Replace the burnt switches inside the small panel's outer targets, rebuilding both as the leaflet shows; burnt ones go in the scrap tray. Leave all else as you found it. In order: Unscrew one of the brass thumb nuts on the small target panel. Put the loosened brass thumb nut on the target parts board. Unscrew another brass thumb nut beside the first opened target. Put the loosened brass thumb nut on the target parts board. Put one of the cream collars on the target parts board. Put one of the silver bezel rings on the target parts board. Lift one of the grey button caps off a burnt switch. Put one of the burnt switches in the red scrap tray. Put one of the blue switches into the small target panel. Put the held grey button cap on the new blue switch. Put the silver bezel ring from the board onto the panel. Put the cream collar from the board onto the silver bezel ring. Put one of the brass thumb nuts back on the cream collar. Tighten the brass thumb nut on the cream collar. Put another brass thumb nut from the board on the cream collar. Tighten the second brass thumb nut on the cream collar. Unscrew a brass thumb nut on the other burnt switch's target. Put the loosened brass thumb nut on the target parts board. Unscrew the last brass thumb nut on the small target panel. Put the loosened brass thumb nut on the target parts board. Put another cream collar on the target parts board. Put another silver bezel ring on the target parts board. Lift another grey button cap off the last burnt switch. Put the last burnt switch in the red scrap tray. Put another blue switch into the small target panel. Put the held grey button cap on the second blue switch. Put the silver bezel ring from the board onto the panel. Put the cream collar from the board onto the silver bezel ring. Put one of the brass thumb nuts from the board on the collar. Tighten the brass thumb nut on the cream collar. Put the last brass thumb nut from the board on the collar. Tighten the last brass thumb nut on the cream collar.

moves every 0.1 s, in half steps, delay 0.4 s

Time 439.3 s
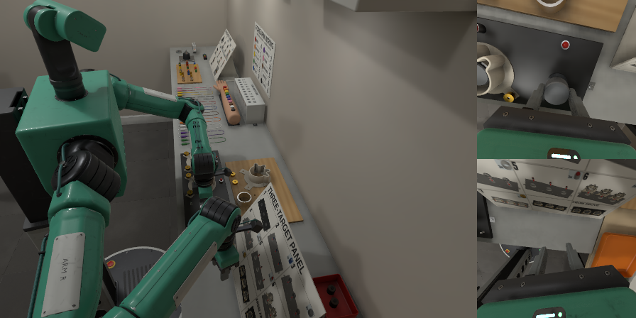C539 R496679354500600500549500413038e446624276 L476716443500600500521500402049e452661533

hold
L496504502
L496508502
L496510502
L496508502
hold
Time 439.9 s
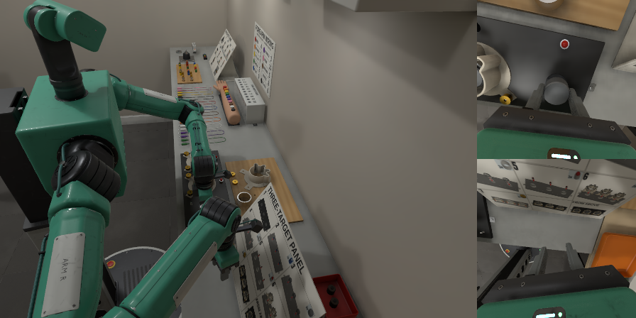C539 R496679354500600500549500413038e446624276 L476718443500600500521500402049e451662532

hold
L498506501
L498510501
L498514501
L497518499
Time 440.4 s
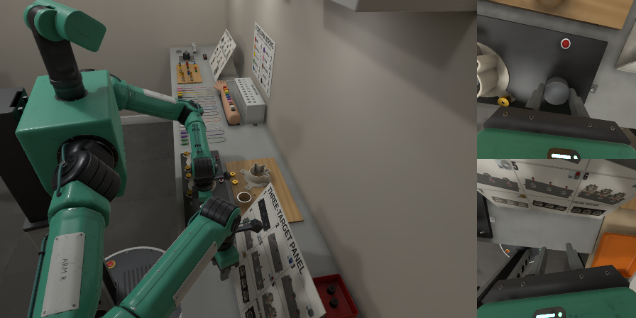C539 R496679354500600500549500413038e446624276 L476720443500600500521500402049e451663532

L496512500
hold
hold
L495504498
L496502500500500500517e503494501
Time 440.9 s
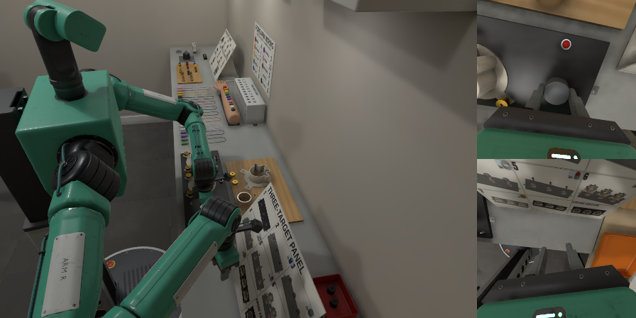C539 R496679354500600500549500413038e446624276 L476722443500600500521500402049e450664532

L496500500
hold
R496498502
hold
L498498501
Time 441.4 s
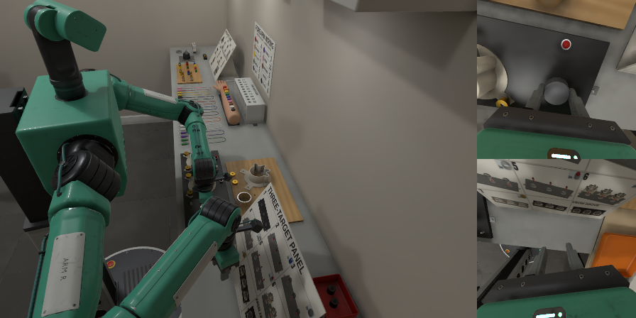C539 R496679354500600500549500413038e446624276 L476722443500600500521500402060e451663532

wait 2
L498484501
L498468501
L501452502
L505444506500500500503
L533456519
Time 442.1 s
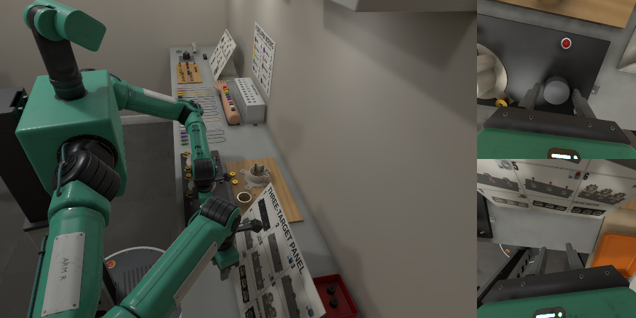C539 R496679354500600500549500413038e447624276 L476722443500600500521500402066e451663532

L559476535500500500503
L574494543
L579502544e504478512
L581500543e508478507
Re500496500 L579498540e510480502
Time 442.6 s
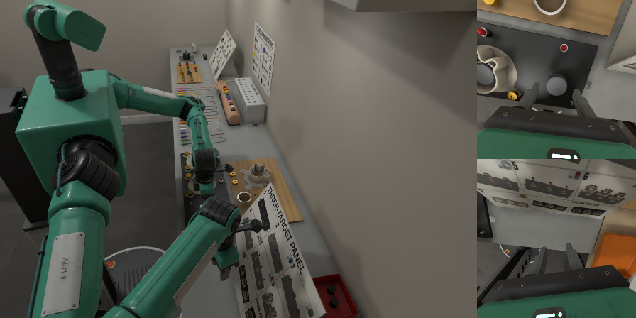C539 R496679354500600500549500413038e447624276 L479711444500600500521500402069e453658534

L578496538
L573498536499500498505
L553516529
L532532517
L514536509502500499497
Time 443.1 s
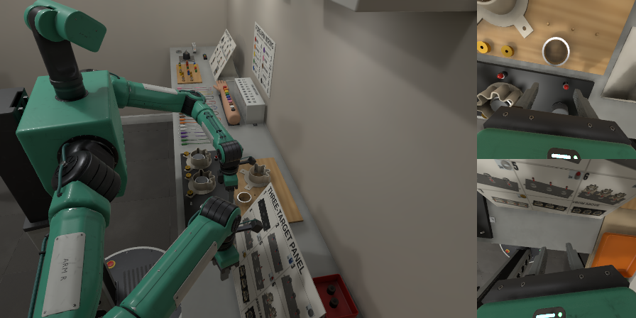C539 R496679354500600500549500413038e446623276 L503710456499600500521500402072e455652536

L503530505
L498516501499500498500
hold
hold
hold
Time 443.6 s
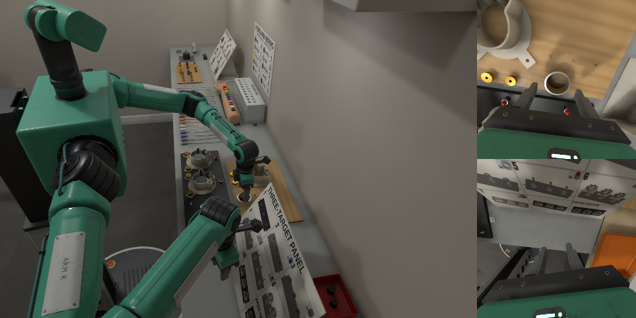C539 R496679355500600500549500413038e446623276 L513716462499600500521500402074e455653534

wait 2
L498506501
L500512500
L500518500
L500520500
L498518501
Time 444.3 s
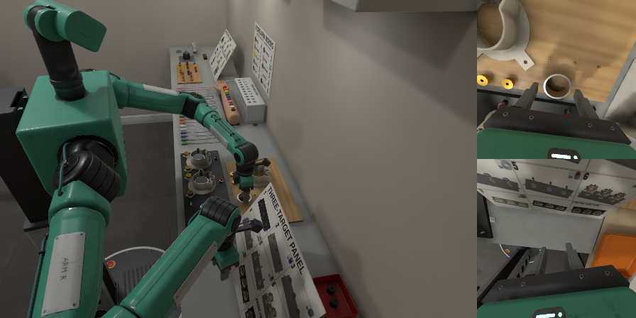C539 R496679354500600500549500413038e446623276 L513718462500600500521500402074e455654534

L498514501
hold
hold
L498498501
hold
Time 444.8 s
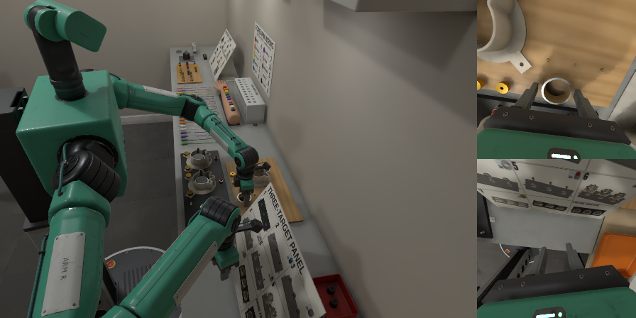C539 R496679354500600500549500413038e446623276 L514723462500600500521500402074e454657533

hold
hold
L497498499500500500492
L499498498
hold
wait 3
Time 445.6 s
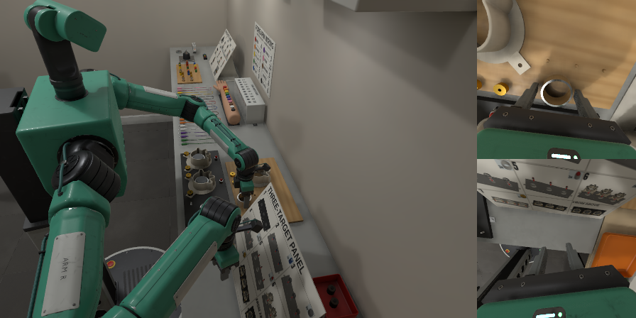C539 R496679354500600500549500413038e446623276 L514724461500600500521500402074e454657532

L498498501500500500460
L498498501500500500460
L498500501500500500490
L496498502500500500490
L496498502500500500490
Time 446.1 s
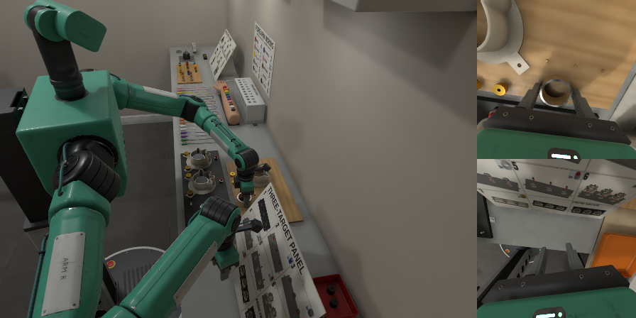C539 R496679354500600500549500413038e446623276 L514724461500600500521500402066e454657532

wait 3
L498484501
L498466501e507480505
L498448501e508470507
L492438497e508470507
L476436488
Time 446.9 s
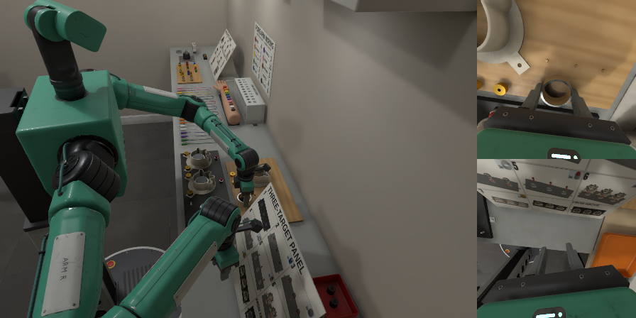C539 R496679354500600500549500413038e446623276 L514724461500600500521500402058e454657532

L455444478
L431466468
L414488464
L409500459
L412500456e498514492
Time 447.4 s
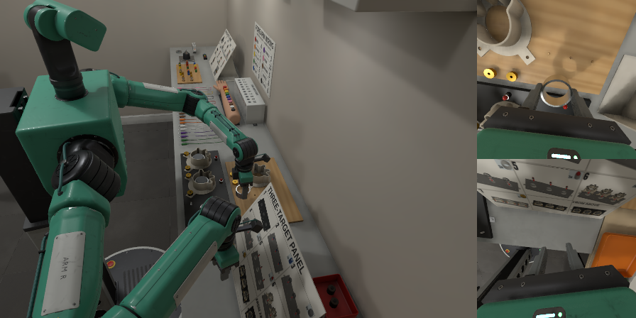C539 R496679354500600500549500413038e446623276 L511710459500600500521500402058e456651534

L414498457
L418498464
L429508472
L444520479
L469528489
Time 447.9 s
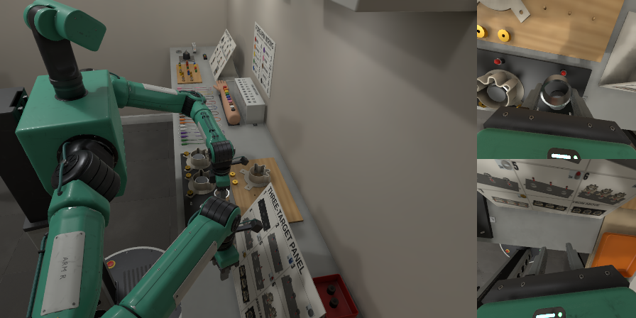C539 R496679354500600500549500413038e446623276 L489707449500600500521500402058e454653535

L489528497
L498518501
hold
hold
hold
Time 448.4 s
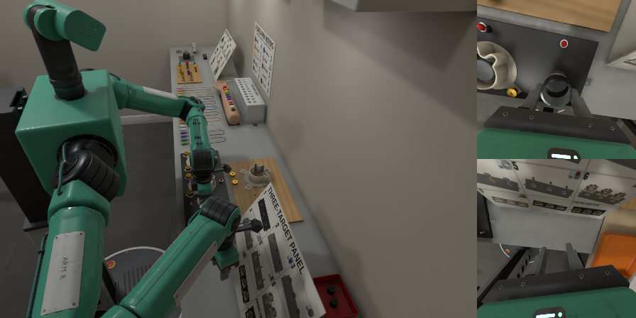C539 R496679354500600500549500413038e447623276 L475712443500600500521500402058e453659533

L498498501
L501500502
L501502502
L501500502
hold
L498498501
hold
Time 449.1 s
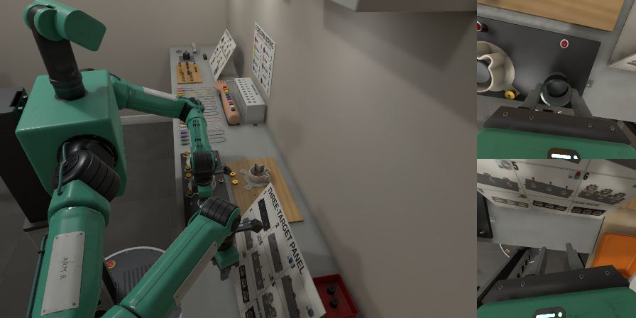C539 R496679354500600500549500413038e447623276 L476714443500600500521500402058e452660533

hold
L497504504
L497508504
L499510503
L500508500
hold
L498500501
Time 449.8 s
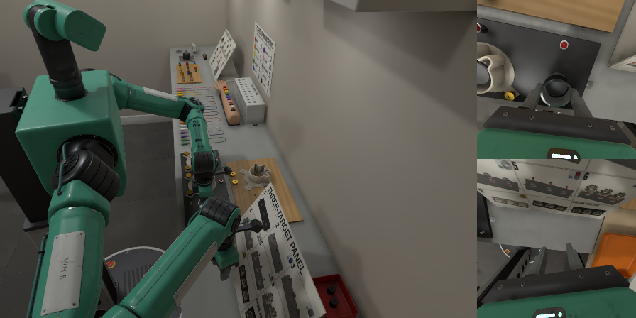C539 R496679354500600500549500413038e447623276 L476714443500600500521500402058e452660533

hold
hold
L498504501
L498510501
L498516501
L498518501e501502497
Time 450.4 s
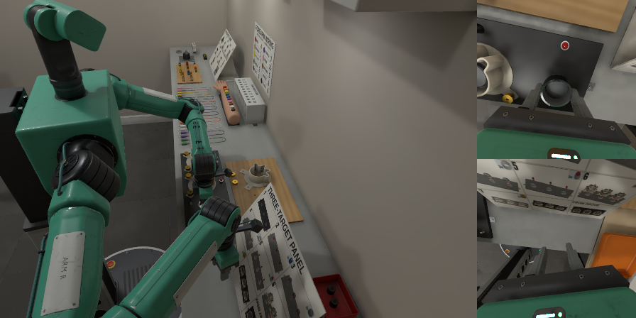C539 R496679354500600500549500413038e447623276 L476716443500600500521500402058e452661533

L496516502
L496512502
hold
hold
hold
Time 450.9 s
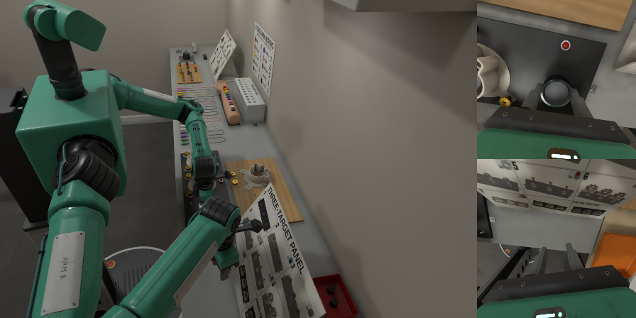C539 R496679354500600500549500413038e447623276 L476720443500600500521500402058e451662532

L498504501
L498508501
L496512502
L496510502
L496508502
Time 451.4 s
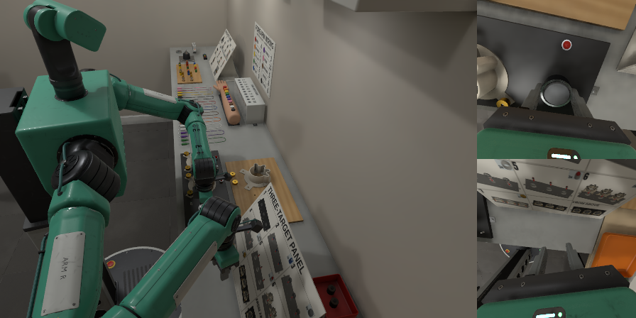C539 R496679354500600500549500413038e447623276 L476722443500600500521500402058e451663533

hold
hold
L496504502
L496500502500500500514
hold
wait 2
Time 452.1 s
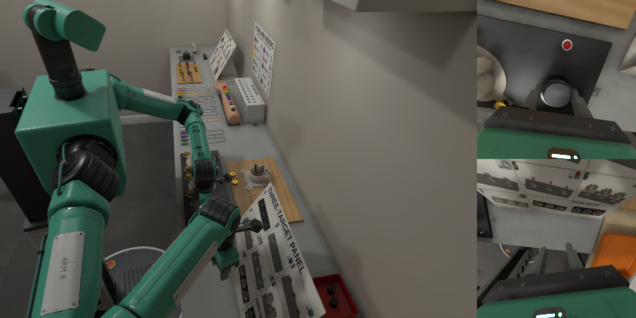C539 R496679354500600500549500413038e447623276 L476723443500600500521500402058e450664532

hold
hold
L498482501
L498466501
L499452503
L502444504500500500505
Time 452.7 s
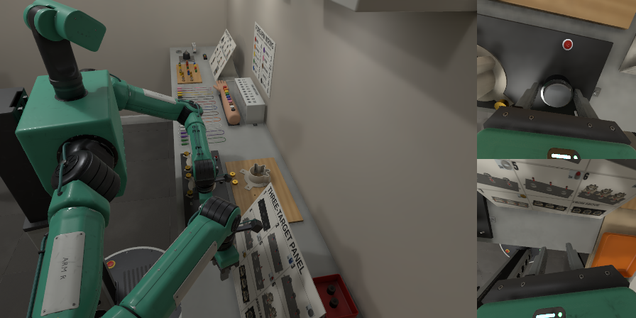C539 R496679354500600500549500413038e447623276 L476723443500600500521500402072e450664533

L511432512
L523432522500500500507e513458516
L540456542e503460528
L556482559500500500507
L557498567
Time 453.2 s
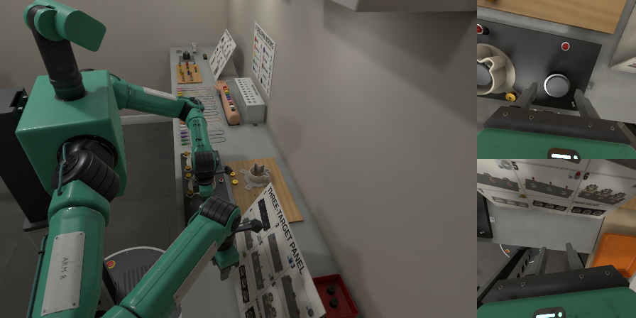C539 R496679354500600500549500413038e447623276 L477712444500600500521500402077e452660533

L557500570500500500506
L557500570
L559500571499500498507
L560498568
L563494569502500499506
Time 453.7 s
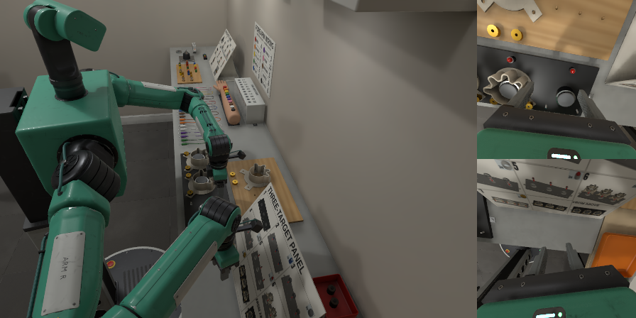C539 R496679355500600500549500413038e447623276 L490705457499600500521500402097e451652541

L565496568e501478511
L565502568e502482508
L560502568e501486506
L558496569
L559496566
